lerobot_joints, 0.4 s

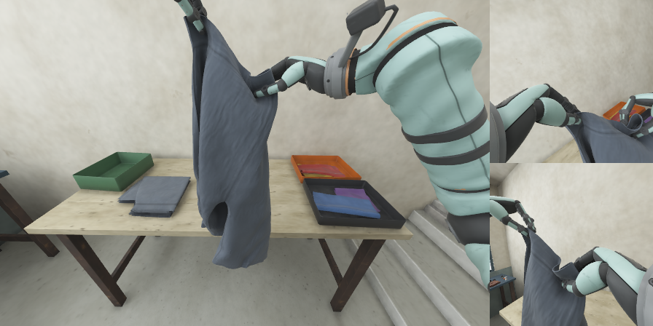R joints 89 50 -20 107 92 -74 101, 507 -25 1326, 10 88 -46, 93 8 36, 2, tips 12 32 103, 17 46 104, 4 48 104. L joints 124 59 -44 86 109 -93 84, 511 68 1422, 36 -49 -80, -87 14 -47, 0, tips 12 -33 106, 18 -43 106, 3 -43 106. Torso joints 199. Base. Head 0 18. Camera 184 -1 1350, 88 0 -48, 0 -100 0
{"right_j1.pos": 89.0, "right_j2.pos": 50.5, "right_j3.pos": -19.9, "right_j4.pos": 107.1, "right_j5.pos": 91.6, "right_j6.pos": -74.2, "right_j7.pos": 101.0, "right_grip.pos": 3, "right_thumb_x.pos": 11.6, "right_thumb_y.pos": 32.0, "right_thumb_z.pos": 103.5, "right_index_x.pos": 16.9, "right_index_y.pos": 46.0, "right_index_z.pos": 104.4, "right_middle_x.pos": 4.0, "right_middle_y.pos": 48.1, "right_middle_z.pos": 104.1, "left_j1.pos": 124.4, "left_j2.pos": 59.1, "left_j3.pos": -44.1, "left_j4.pos": 85.5, "left_j5.pos": 109.0, "left_j6.pos": -92.7, "left_j7.pos": 84.3, "left_grip.pos": 0, "left_thumb_x.pos": 12.2, "left_thumb_y.pos": -33.4, "left_thumb_z.pos": 105.8, "left_index_x.pos": 17.8, "left_index_y.pos": -43.3, "left_index_z.pos": 105.8, "left_middle_x.pos": 2.9, "left_middle_y.pos": -42.6, "left_middle_z.pos": 106.3, "t1.pos": 199.3, "forward.pos": 0.0, "left.pos": 0.0, "turn_left.pos": 0.0, "pan.pos": 0.0, "tilt.pos": 18.0}

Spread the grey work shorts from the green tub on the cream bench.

{"right_j1.pos": 88.6, "right_j2.pos": 50.4, "right_j3.pos": -19.6, "right_j4.pos": 107.1, "right_j5.pos": 92.5, "right_j6.pos": -73.9, "right_j7.pos": 100.6, "right_grip.pos": 0, "right_thumb_x.pos": 13.9, "right_thumb_y.pos": 45.3, "right_thumb_z.pos": 98.4, "right_index_x.pos": 17.0, "right_index_y.pos": 37.8, "right_index_z.pos": 101.5, "right_middle_x.pos": 4.1, "right_middle_y.pos": 44.6, "right_middle_z.pos": 102.5, "left_j1.pos": 125.5, "left_j2.pos": 58.7, "left_j3.pos": -44.6, "left_j4.pos": 85.7, "left_j5.pos": 108.1, "left_j6.pos": -93.5, "left_j7.pos": 84.8, "left_grip.pos": 0, "left_thumb_x.pos": 15.4, "left_thumb_y.pos": -57.7, "left_thumb_z.pos": 95.2, "left_index_x.pos": 16.0, "left_index_y.pos": -26.1, "left_index_z.pos": 97.8, "left_middle_x.pos": 3.9, "left_middle_y.pos": -34.2, "left_middle_z.pos": 101.8, "t1.pos": 199.4, "forward.pos": -0.1, "left.pos": -0.3, "turn_left.pos": 0.0, "pan.pos": 0.0, "tilt.pos": 18.1}
